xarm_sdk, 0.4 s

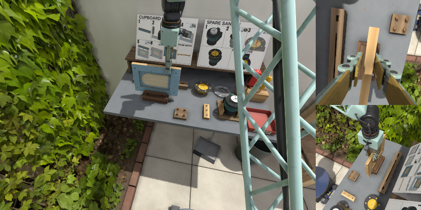R 796 323 1063, 0 0 -100, -100 -1 0, 27. Camera 56 227 1582, 64 14 -75, 21 -98 0
arm.set_servo_cartesian([795.5, 323.0, 1062.8, -179.9, 0.2, -89.4])
arm.set_gripper_position(132)

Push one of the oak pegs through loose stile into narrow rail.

arm.set_servo_cartesian([783.9, 284.2, 1113.3, -180.0, 0.2, -89.4])
arm.set_gripper_position(131)
